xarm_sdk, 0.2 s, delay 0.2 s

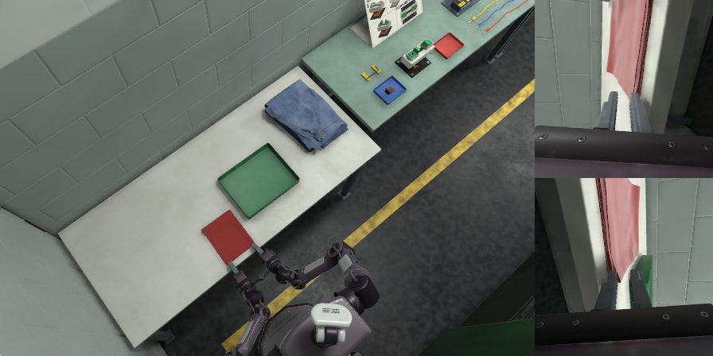R 546 -78 27, 97 8 -24, 24 1 97, 17. L 545 67 28, 97 -6 -24, -24 1 -97, 16. Base. Camera 145 190 2206, 28 -23 -93, -62 -78 1
right.set_servo_cartesian([545.6, -78.2, 27.4, 104.1, -0.4, 94.7])
right.set_gripper_position(129)
left.set_servo_cartesian([544.7, 67.1, 28.2, -104.0, -0.3, -93.4])
left.set_gripper_position(123)
base.move(0.0, 0.0, 0.0)

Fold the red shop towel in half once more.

right.set_servo_cartesian([522.9, -78.1, 30.1, 102.9, -0.2, 94.8])
right.set_gripper_position(152)
left.set_servo_cartesian([519.7, 67.4, 32.3, -102.9, -0.4, -93.4])
left.set_gripper_position(154)
base.move(-0.1, 0.1, 0.0)
